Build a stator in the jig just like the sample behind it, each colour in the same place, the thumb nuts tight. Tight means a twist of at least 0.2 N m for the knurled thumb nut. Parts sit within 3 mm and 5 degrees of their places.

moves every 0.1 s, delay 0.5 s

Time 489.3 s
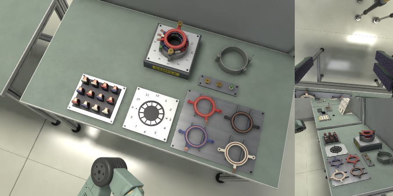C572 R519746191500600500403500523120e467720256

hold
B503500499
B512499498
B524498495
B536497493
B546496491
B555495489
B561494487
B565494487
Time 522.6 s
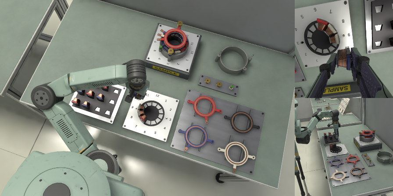C572 R492764339500600500416500555029e406729328

R500499500
R500501500
R500509500
R500517499
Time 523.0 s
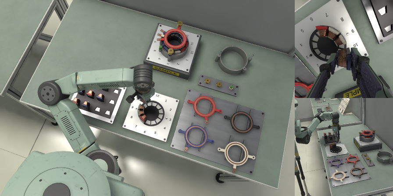C572 R496768337500600500435500576029e409731331

R500522498
R501523498
R501521497
R501516498
R500511498
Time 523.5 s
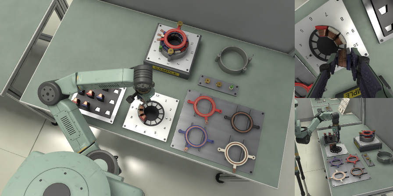C572 R496769337500600500435500576029e409731331

R500510500
R500509500
R500509500
R500505500
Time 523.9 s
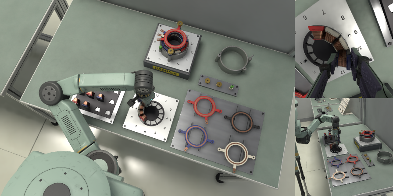C572 R496779336500600500435500576029e408736332

hold
hold
R500500500
hold
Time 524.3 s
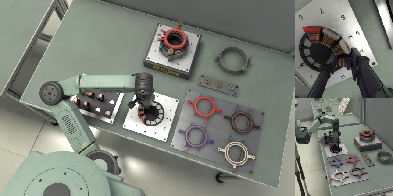C572 R496784335500600500435500576029e408738333

hold
hold
R500499500
hold
hold
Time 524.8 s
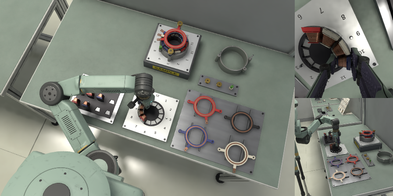C572 R496784335500600500435500576029e407738333

hold
R500500500500500500513
hold
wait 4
R500498500
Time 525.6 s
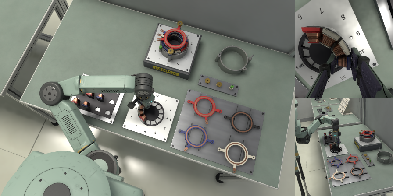C572 R496784335500600500435500576031e407738333

R500492500
R500481500500499500500
R496464501500495500500
R489453502500488500500
R476465504500473500500
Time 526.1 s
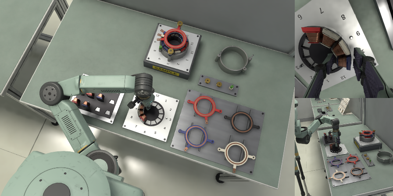C572 R496784335500600500435500576042e407738333

R464484506500459500500e469481467
R458496508499452500500e463485460
R457499507499451500500e466487459
R457500507500451500500e469489458
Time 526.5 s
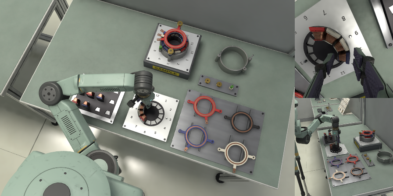C572 R496776336500600500433500574042e408734332

R457500507500451500500e473488457
R457500507500452500500e477494461
R457500507500451501500e479503468
R457500508500451500500
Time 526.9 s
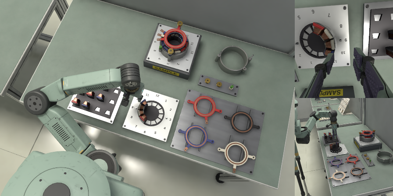C572 R483766338500600500405500532042e397726320

R459502507500453500500
R463507506500458501500
R472513505500467501500e490504480
R483517503500481500500e491517495
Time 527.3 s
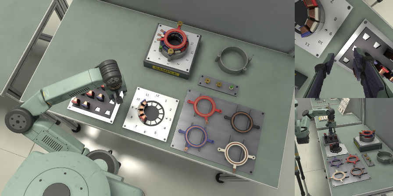C572 R465766341500600500407501463042e385723302

R493516501500492500500e493517501
R498509500e497508501
R500503500
hold
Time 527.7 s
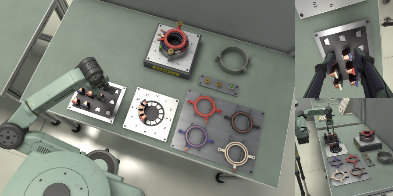C572 R448767344500600500450500413042e378722288

hold
R500507500
R500515500
R500522500
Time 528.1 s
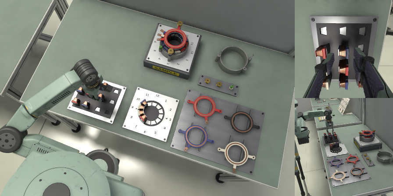C572 R444773344500600500467500406042e375728287

R500525500
R501521501
R500515500
R500508500
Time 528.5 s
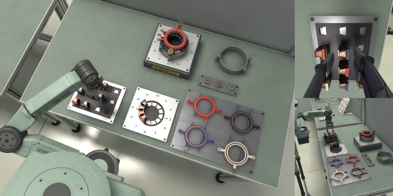C572 R444775344500600500467500406042e375728287

hold
hold
R500499500500500500478
hold
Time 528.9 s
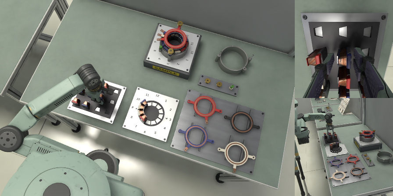C572 R444784345500600500467500406042e374732288

hold
hold
hold
hold
hold
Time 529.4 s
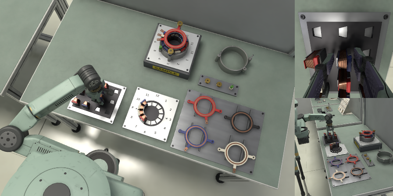C572 R444785345500600500467500406042e374733288

hold
hold
hold
R500489500
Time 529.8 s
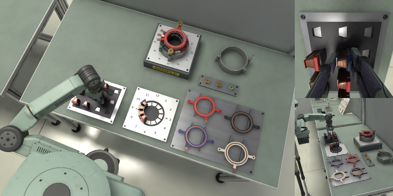C572 R444785345500600500467500406030e374733288

R500475500
R501456500500501500500
R505445499500506500500
R518453498500522500500
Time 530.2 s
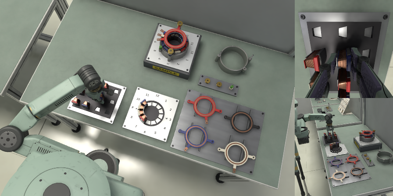C572 R444785345500600500467500406029e374733288

R531470497500539500500
R538489497499548501500e517505540
R540498498499550501500e518509542
R540501497500551500500e520500533
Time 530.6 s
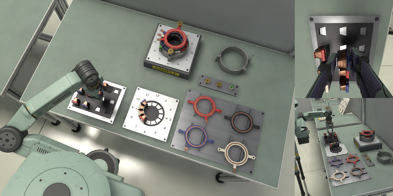C572 R444773345500600500466500406029e375729287

R541502496500552499500e522499532
R541502496500552499500e525504535
R541502497500552500500e526499531
R540503497500552500500e528498529
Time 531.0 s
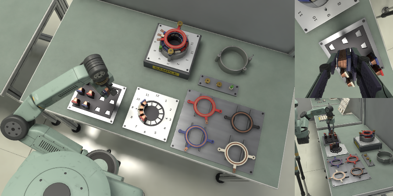C572 R456762344499600500421500438029e381727298

R540502496500552500500e531504532
R541502496500552499500
R539502497500550499500
R538503497500549499500e533504524
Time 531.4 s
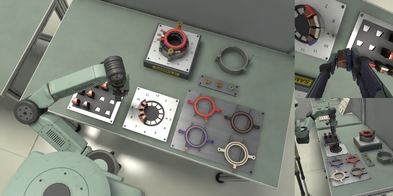C572 R473763342500600500400500508029e390728313

R533504497500543500500e528496516
R522507497501529500500e518501511
R512510499500515499500e509506507
R504508500500506499500e502506503
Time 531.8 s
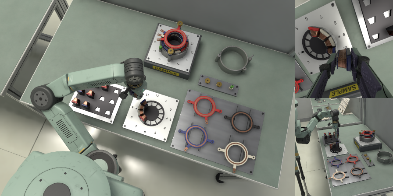C572 R490764341500600500432500574029e403730327

R501503500500502500500e500502501
hold
hold
R499508500
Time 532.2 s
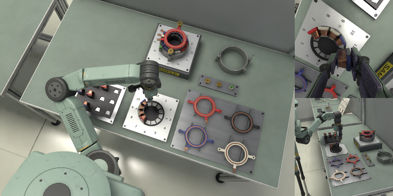C572 R502766339500600500479500598029e416731335

R499517499
R499523498
R499523497
R499520497
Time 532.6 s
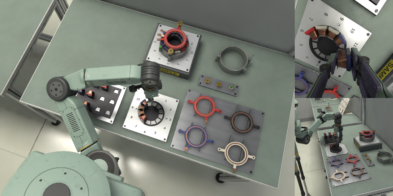C572 R503768340500600500482500598029e416733336

R499516498
R500512499
R500510499
R500509500
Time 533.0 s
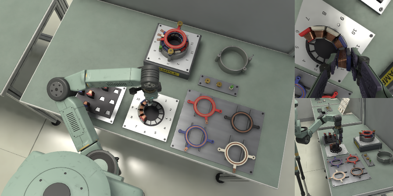C572 R502775339500600500482500598029e415736336

R500508500
R500504500
hold
hold
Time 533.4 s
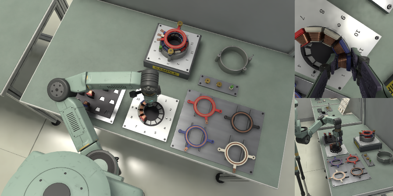C572 R502782338500600500482500598029e414740337

R500501500500500500513
hold
hold
hold
hold
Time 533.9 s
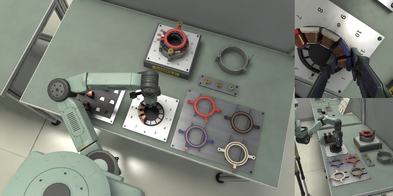C572 R502785338500600500482500598029e414741337

hold
R500494500
R500484500
R498469501500497500500
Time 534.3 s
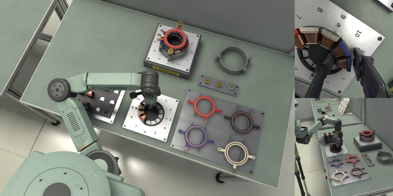C572 R502785338500600500482500598042e414742337

R493454502500491500500e498471490
R484456506500478500500e489470484
R474474510500463500500e478477478
R467492513500453500500e470484473
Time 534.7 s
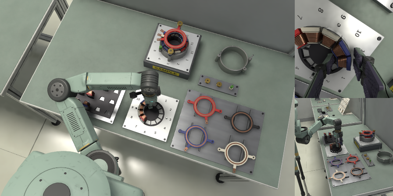C572 R502783338500600500482500598042e414741337

R463499513500450500500e468487470
R463500513500450500500e471486469
R463500514500448500500e474484467
R464500514499449500500e478485468
